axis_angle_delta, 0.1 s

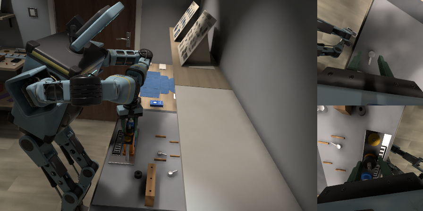R 401 -103 166, 0 1 -100, -83 -56 -1, 46. L 295 188 59, -6 12 -99, 92 40 -1, 47. Base. Camera 692 -1065 831, -15 87 -47, 97 21 8

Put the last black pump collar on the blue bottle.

right position: 0.0 0.0 1.0; rotation: 0.00 0.00 1.00 0.5
base: 0.0 0.0 0.0
